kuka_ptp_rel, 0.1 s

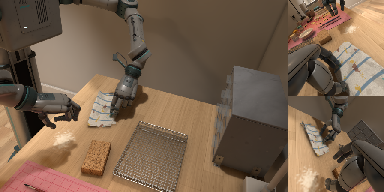R joints 50 82 123 112 -50 -57 -32, 490 -226 103, 8 16 -98, 46 87 18, 50, tips 15 15 122, 24 80 123, 6 81 123, -9 31 78, -18 32 69. L joints 77 39 86 90 -56 -53 -14, 520 0 24, -19 -13 -97, -36 93 -5, 42, tips 15 -19 122, 23 -76 122, 6 -76 123, -9 -31 79, -18 -32 70. Torso joints 728. Camera 928 -561 603, -37 71 -60, 85 52 9

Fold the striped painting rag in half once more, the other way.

R: PTP_REL {A1 0.01, A2 -0.03, A3 0.00, A4 0.00, A5 -0.04, A6 -0.01, A7 0.05}
R: GRIP(50.8)
L: PTP_REL {A1 -0.09, A2 0.03, A3 -0.03, A4 -0.03, A5 0.01, A6 0.08, A7 -0.16}
L: GRIP(42.8)
